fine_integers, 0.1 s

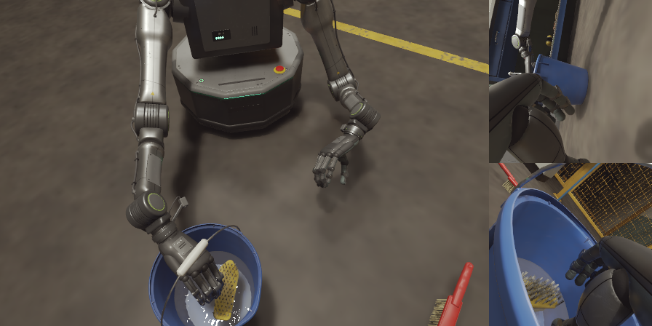R 948 -186 204, 40 6 -92, 61 73 31, 61, tips 17 16 148, 25 95 149, 5 95 149, -15 96 145, -33 98 130. L 660 248 139, 71 -11 -70, -11 96 -26, 70, tips 17 -12 148, 25 -99 149, 5 -99 149, -15 -100 145, -33 -102 130. Camera 1176 -54 999, -60 2 -80, 12 99 -7
94830,-18647,20406,9965,25823,2915,6145,1741,1598,14773,2531,9513,14934,472,9532,14913,-1487,9625,14492,-3268,9827,13035,66027,24813,13872,-2550,23467,-2556,6975,1743,-1178,14803,2523,-9940,14945,454,-9928,14887,-1481,-9972,14478,-3312,-10217,13023

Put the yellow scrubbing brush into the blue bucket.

94785,-19905,22177,12973,25004,4021,6185,1750,1517,14794,2528,9535,14936,476,9540,14908,-1484,9646,14494,-3259,9837,13034,66030,24803,13874,-2552,23469,-2559,7011,1750,-1154,14801,2519,-9962,14945,458,-9949,14890,-1477,-9993,14480,-3311,-10213,13025
